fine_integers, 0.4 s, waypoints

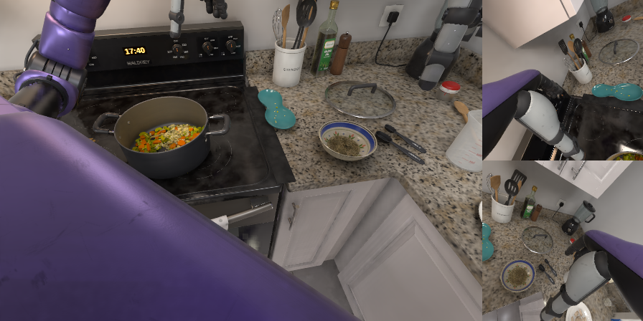R 722 4 340, 0 0 -100, 100 0 0, 122, tips 26 -19 216, 27 183 217, 10 77 141, -18 70 127, -37 65 131. L 697 602 312, 0 0 -100, -100 0 0, 168, tips 26 18 216, 37 -182 218, 7 -183 219, -22 -184 213, -49 -181 180. Camera 120 46 547, 56 40 -73, 57 -82 -1
72210,413,33999,22247,22177,-58,12240,2633,-1871,21613,2685,18286,21710,1024,7694,14122,-1790,6991,12666,-3675,6531,13119,69657,60230,31205,-22218,22205,70,16800,2623,1845,21621,3687,-18234,21832,699,-18293,21925,-2194,-18403,21273,-4915,-18073,18003

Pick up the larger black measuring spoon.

72250,419,33946,22209,22209,-8,11850,2638,-1684,21709,2673,17562,21920,1124,7594,13122,-1711,7029,11591,-3688,6859,10426,69661,60229,31199,-22215,22203,46,16800,2623,1845,21621,3687,-18234,21832,699,-18293,21925,-2194,-18403,21273,-4915,-18073,18003
